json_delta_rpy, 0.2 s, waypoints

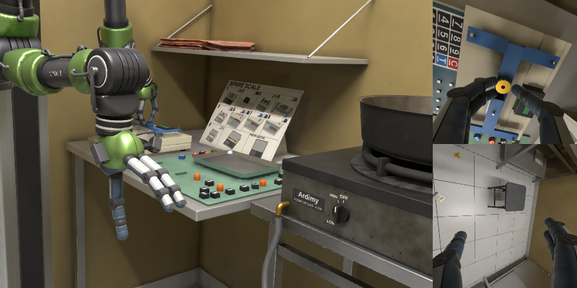R 335 -397 148, 48 -34 -81, 66 -47 59, 126, tips 0 -75 146, 12 74 147, -12 74 147. L 64 728 103, 0 1 -100, 53 85 0, 23, tips 0 20 146, 12 -21 147, -12 -20 147. Base. Camera 498 -1076 423, -8 97 -21, 99 9 5

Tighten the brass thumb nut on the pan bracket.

{"right": {"position": {"x": -0.7, "y": 0.4, "z": 0.2}, "thumb": {"thumb_x": 0.0, "thumb_y": 0.1, "thumb_z": 0.0}, "index": {"index_x": 0.0, "index_y": -0.1, "index_z": 0.1}, "middle": {"middle_x": 0.0, "middle_y": -0.1, "middle_z": 0.0}}, "left": {"position": {"x": -0.3, "y": -0.5, "z": -0.7}, "grip": 0.09, "thumb": {"thumb_x": 0.0, "thumb_y": -6.3, "thumb_z": 0.0}, "index": {"index_x": 0.0, "index_y": 0.0, "index_z": -1.0}, "middle": {"middle_x": 0.0, "middle_y": 6.5, "middle_z": 0.0}}, "base": {"forward": -0.1, "left": 0.2, "turn_left": 0.0}}
